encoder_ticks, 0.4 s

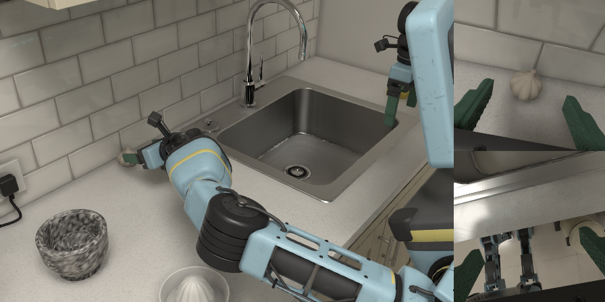R joints 148 46 -69 116 -54 115 -99, 370 -210 182, 0 0 -100, 0 -100 0, 110. L joints 138 24 -112 67 46 -39 -107, 834 184 70, 91 -3 -41, -3 -100 -1, 80. Torso joints 304. Camera 41 762 686, 56 -63 -54, -75 -66 -1
3738,2575,1266,3363,1428,3358,921,110,3614,2317,779,2807,2566,1607,835,80,304

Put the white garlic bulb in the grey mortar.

3737,2574,1266,3363,1428,3358,920,110,3590,2287,774,2705,2654,1689,726,75,304
